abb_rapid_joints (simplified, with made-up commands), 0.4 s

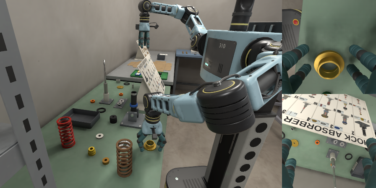R joints 12 122 0 105 -56 94 103, 370 -426 391, 0 0 -100, 0 100 0, 112, tips 19 -66 131, 19 66 131, -19 66 131, -19 -66 131. L joints 77 33 -108 104 -108 69 73, 397 93 24, 0 0 -100, 100 -8 0, 61, tips 19 39 131, 19 -39 131, -19 -39 131, -19 39 131. Torso joints 680. Base. Camera 522 625 511, -13 -91 -40, -99 12 3
T_ROB_R: MoveAbsJ [11.9,122.1,0.2,104.9,-56.1,93.9,102.7], v10, fine, tool0;
T_ROB_R: g_MoveTo 111.7;
T_ROB_R: Set_thumb [18.6,-65.8,131.2];
T_ROB_R: Set_index [18.6,65.7,131.2];
T_ROB_R: Set_middle [-18.6,65.7,131.2];
T_ROB_R: Set_ring [-18.6,-65.7,131.2];
T_ROB_L: MoveAbsJ [76.6,32.6,-108.2,104.4,-108.3,68.9,72.6], v10, fine, tool0;
T_ROB_L: g_MoveTo 61.2;
T_ROB_L: Set_thumb [18.6,38.7,130.8];
T_ROB_L: Set_index [18.6,-38.6,130.9];
T_ROB_L: Set_middle [-18.6,-38.6,130.9];
T_ROB_L: Set_ring [-18.6,38.7,131.2];
Set_torso [679.6];
Set_base [0.0,0.0,0.0];

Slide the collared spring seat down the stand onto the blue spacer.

T_ROB_L: MoveAbsJ [76.5,32.5,-108.3,104.3,-108.6,68.7,72.7], v10, fine, tool0;
T_ROB_L: g_MoveTo 38.8;
T_ROB_L: Set_thumb [18.6,26.7,130.8];
T_ROB_L: Set_index [18.6,-26.6,130.9];
T_ROB_L: Set_middle [-18.6,-26.6,130.9];
T_ROB_L: Set_ring [-18.6,26.7,131.2];
